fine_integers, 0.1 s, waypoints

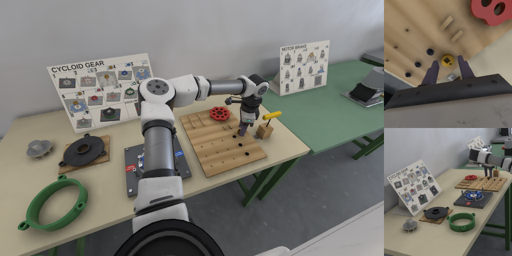R 630 -409 24, 0 0 -100, 86 -50 0, 46. Base. Camera 246 -27 535, 66 -24 -72, -34 -94 0
63002,-40915,2361,-27185,-15657,29,4610,0,0,0

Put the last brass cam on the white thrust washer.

63002,-40915,1561,-27202,-15645,18,4610,46,-67,-2
